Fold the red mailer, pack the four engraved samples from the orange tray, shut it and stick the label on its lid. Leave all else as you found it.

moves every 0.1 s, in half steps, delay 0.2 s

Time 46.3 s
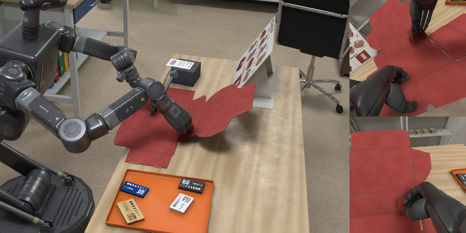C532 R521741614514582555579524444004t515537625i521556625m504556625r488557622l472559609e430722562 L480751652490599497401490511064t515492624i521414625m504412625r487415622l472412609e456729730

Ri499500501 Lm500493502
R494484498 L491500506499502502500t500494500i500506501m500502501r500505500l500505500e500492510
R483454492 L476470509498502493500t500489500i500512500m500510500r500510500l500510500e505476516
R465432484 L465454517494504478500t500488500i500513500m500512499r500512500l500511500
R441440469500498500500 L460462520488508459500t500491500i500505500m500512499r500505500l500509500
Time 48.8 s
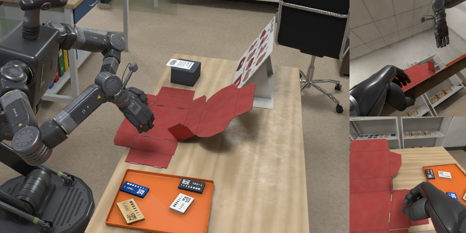C532 R487724590512582556581524446003t515537624i521556625m504556625r488557622l472559609e402716536 L477756662573544447460590519034t515478624i521429625m504428625r487428622l472426610e438733768

hold
L497498500t500496500i500504500m500505500r500506500l500504500
L496500499
Li500504500m500505500r500506500l500505500
Lt500497500i500504500m500505500r500506500l500505500
L499498502t500497500i500504500m500505500r500506500l500505500
Lt500497500i500504500m500505500r500506500l500506500
Lt500497500i500504500m500505500r500506500l500506500
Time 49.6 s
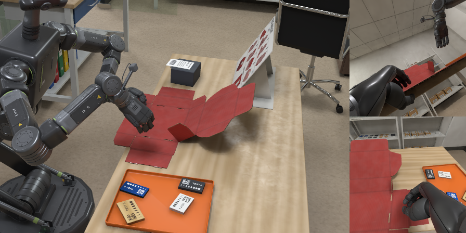C532 R487724590512582556581524446003t515537624i521556625m504556625r488557622l472559609e402716536 L476756662573544447460590519024t515473624i521434625m504435625r487437622l472432610e438734767

Lt500497500i500504500m500505500r500506500l500506500
Lt500496500i500504500m500505500r500506499l500506500
Lt500496500i500504500m500505500r500502499l501506500
Lt499496500i500504500m500505500l501506500
Lt499496500i500504500m500503500l500505500
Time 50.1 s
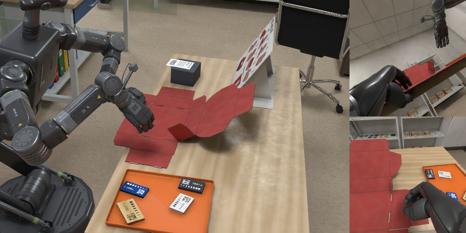C532 R487724590512582556581524446003t515537624i521556625m504556625r488557622l472559609e402716536 L476756662573544447460590519012t516469624i521440625m504443625r487444622l472441610e438734767

Lt500501500i500505500m500500499
Li500505500m500500499
Li500505500
Lt501488497i500504498m500504499l501501500
Lt502473490i499510495m500508497r501503499
